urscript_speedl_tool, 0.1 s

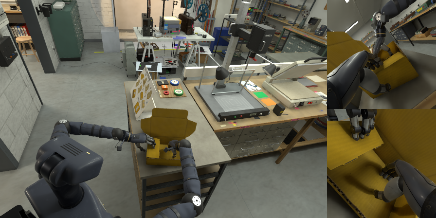R 131 982 746, 0 100 0, -31 0 95, 44, tips 15 18 124, 21 77 125, 4 76 125, -13 77 122, -27 79 109. L -25 938 741, 56 83 0, -83 56 0, 58, tips 15 -10 124, 21 -83 125, 4 -84 125, -13 -84 122, -27 -86 110. Base. Camera 1860, 5 63 77, 100 -8 0

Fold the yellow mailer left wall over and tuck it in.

speedl(in_tool([0.000, 0.000, 0.000, 0.00, 0.00, 0.00]), a=5) # right
rq_move(141) # right
set_thumb([0.000, 0.000, 0.000]) # right
set_index([0.000, 0.000, 0.000]) # right
set_middle([0.000, 0.000, 0.000]) # right
set_ring([0.000, 0.000, 0.000]) # right
set_little([0.000, 0.000, 0.000]) # right
speedl(in_tool([-0.005, 0.010, 0.002, -0.25, -0.04, 0.03]), a=5) # left
rq_move(104) # left
set_thumb([0.000, 0.000, 0.000]) # left
set_index([0.000, 0.000, 0.000]) # left
set_middle([0.000, 0.000, 0.000]) # left
set_ring([0.000, 0.000, 0.000]) # left
set_little([0.000, 0.000, 0.000]) # left
set_base([0.000, 0.000, 0.00])
